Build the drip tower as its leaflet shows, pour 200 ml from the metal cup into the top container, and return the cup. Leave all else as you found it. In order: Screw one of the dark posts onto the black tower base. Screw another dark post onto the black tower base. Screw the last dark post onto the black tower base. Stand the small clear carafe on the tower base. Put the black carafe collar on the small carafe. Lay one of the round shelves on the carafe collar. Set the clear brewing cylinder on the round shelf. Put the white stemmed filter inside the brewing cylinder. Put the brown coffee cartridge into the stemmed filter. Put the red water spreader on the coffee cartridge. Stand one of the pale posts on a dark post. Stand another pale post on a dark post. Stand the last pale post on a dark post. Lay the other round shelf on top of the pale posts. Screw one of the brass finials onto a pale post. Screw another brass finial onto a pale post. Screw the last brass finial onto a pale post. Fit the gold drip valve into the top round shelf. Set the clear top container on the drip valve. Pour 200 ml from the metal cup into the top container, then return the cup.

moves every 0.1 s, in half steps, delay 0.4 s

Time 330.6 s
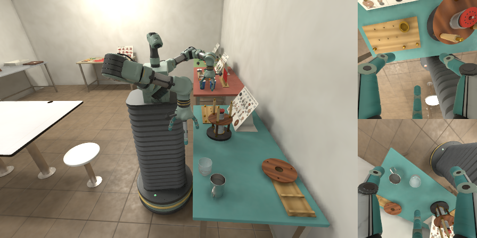C530 R500620425500600499496501600142t500418647i571541647m429541647e435535415 L560625596500600500528500404104t500560647i552470647m448470647e524564656

B488470420
B487471420
B488472423
B489473428
B491476436
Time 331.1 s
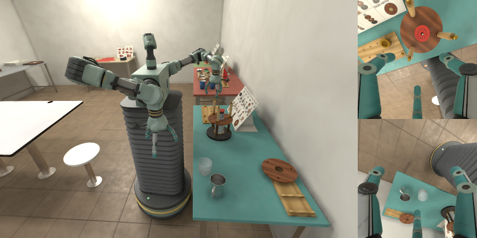C530 R468620404500600500518500598142t500418647i571541647m429541647e402535410 L565625557500600500506500400104t500560647i552470647m448470647e544564624

B493480447
B495485460
B496490474
B498495487
B502498491
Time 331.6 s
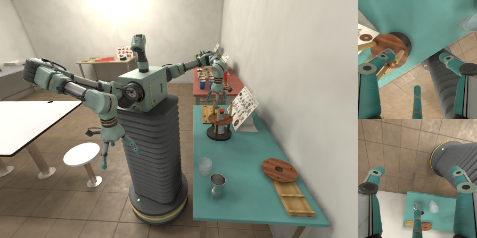C530 R429620391500600500541500591142t500418647i571541647m429541647e364535413 L559624516500600501482501402104t500560647i552470647m448470647e557564583

B507498483
B513495468
B518492454
B523490442
B527488432
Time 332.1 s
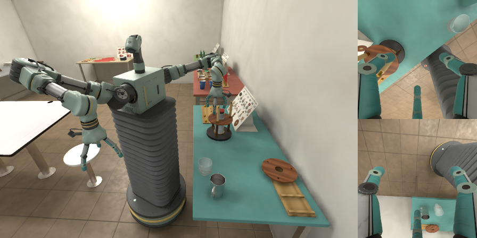C530 R411620389500600500551500586142t500418647i571541647m429541647e352535416 L555625499500600500471500404104t500560647i552470647m448470647e559564569

B529487425
B530486422
B530486421
B529486423
B527487427
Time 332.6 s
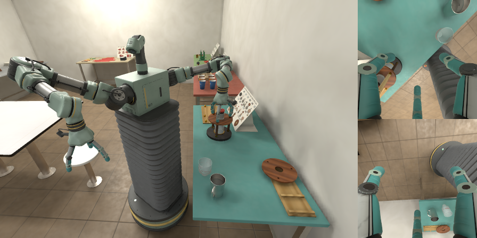C530 R399620386500600500563500578142t500418647i571541647m429541647e343535423 L557625474500600500458500409104t500560647i552470647m448470647e573564538

B525489435
B521491445
B517493457
B511495471
B506498486
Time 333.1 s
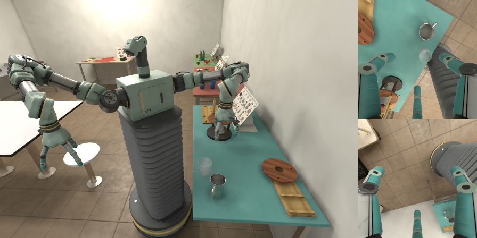C530 R375620386500600500582500558142t500418647i571541647m429541647e330535438 L551625428500600500435500424104t500560647i552470647m448470647e583564486

hold
hold
hold
hold
hold
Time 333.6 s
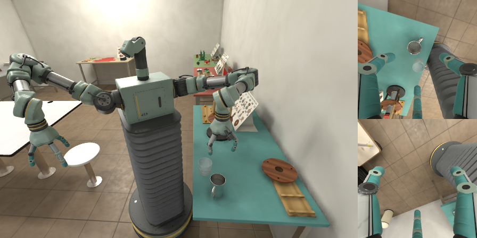C530 R361620389500600500590500544142t500418647i571541647m429541647e326535446 L541625402500600501423501436104t500560647i552470647m448470647e583564459

L514508509500494500500
L531520521500486500500
L557538538500476500500
L576552547500468500500
L592562555500462500500
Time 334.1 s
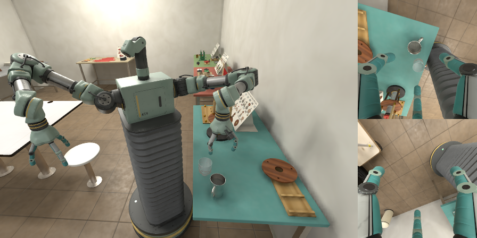C530 R361620389500600500590500544142t500418647i571541647m429541647e326535445 L541625403500600500423500436104t500560647i552470647m448470647e583564459

L596568557500458500500
L598572557500456500500
L598572557498456500500
L598574557500456500500
L600572554500456498500
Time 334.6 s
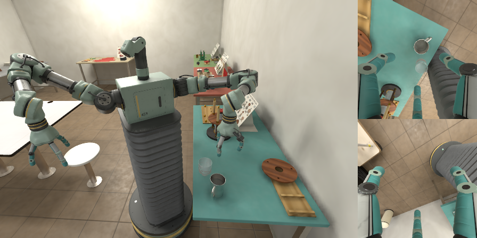C530 R361620390500600500590500544142t500418647i571541647m429541647e326535445 L550631408500600500433500426104t500560647i552470647m448470647e588570470

L600572554500456498500
L602570552500456498500
L600570552500456500500
L600570552500458500500
L600570554498458498500
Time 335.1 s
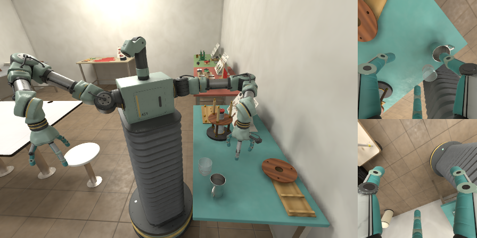C530 R361620390500600500590500544142t500418647i571541647m429541647e326535445 L573648421499600500463500407104t500560647i552470647m448470647e592580488

L602570554498456498500
L602568554500456498500
L600568552500456498500
L600570552500456498500
L600570552500456498500
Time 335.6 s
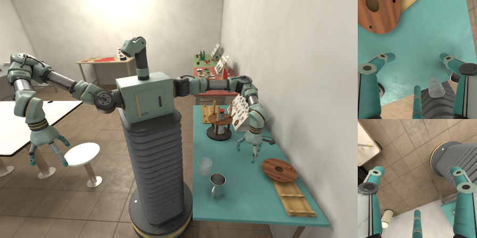C530 R361620390500600500590500544142t500418647i571541647m429541647e326535445 L592662431499600501490501400104t500560647i552470647m448470647e592587499

L600572552500458498500e499526480
L598572551498458498500
L594572549498458498500
L586568545498460498500
L567560538500468498500
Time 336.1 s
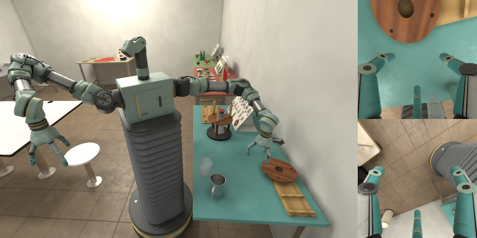C530 R361620390500600500590500544142t500418647i571541647m429541647e326535445 L613677442500600500522501403104t500560647i552470647m448470647e592592503

R498498502 L547546528500478498500
L525528515
L510510508
hold
hold
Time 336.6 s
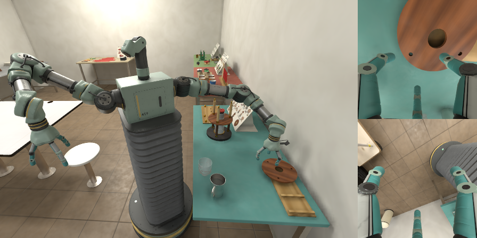C530 R361620390500600500590500544142t500418647i571541647m429541647e326535445 L635694453500600500552500415104t500560647i552470647m448470647e591600495

hold
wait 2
L498496500
L496496498
hold
hold
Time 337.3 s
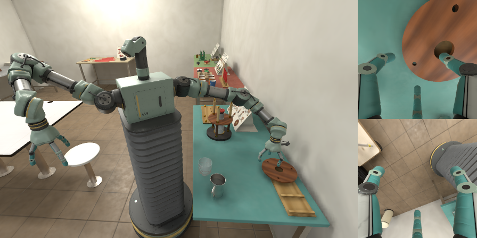C530 R361620390500600500590500544142t500418647i571541647m429541647e326535445 L638698455500600500556500417104t500560647i552470647m448470647e590604493

hold
L498508504
L498520506
L496532506
L496534504
L498530502
L498522500
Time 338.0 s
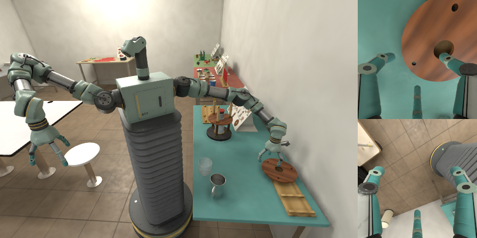C530 R361620390500600500590500544142t500418647i571541647m429541647e326535445 L638699454500600500556500417104t500560647i552470647m448470647e590604493

L500512500
hold
hold
hold
Lt500495500i496502500m503502500
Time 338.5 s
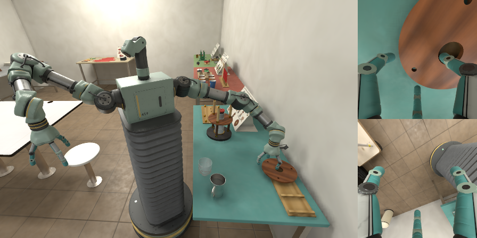C530 R361620390500600500590500544142t500418647i571541647m429541647e326535445 L637705455500600500556500417104t500560647i552470647m448470647e589609490

Lt500488500i489506500m510506500
hold
Lt500503500i490506500m510506500
Lt500501500i495503500m504502500
Lt500490498i483511497m516509497
Lt500476496i472516492m527515492
Lt500474496i471518491m529517491
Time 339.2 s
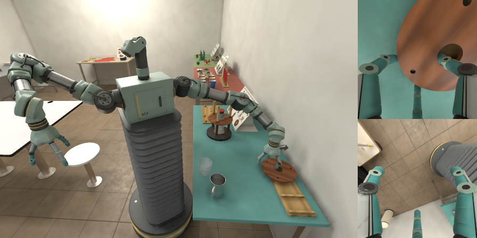C530 R361620390500600500590500544142t500418647i571541647m429541647e326535445 L638706455500600500556500417088t500552647i545474647m455474647e589610489

Lt500469494i468521488m531520489
Lm529521490
hold
Li470521489m527521490
hold
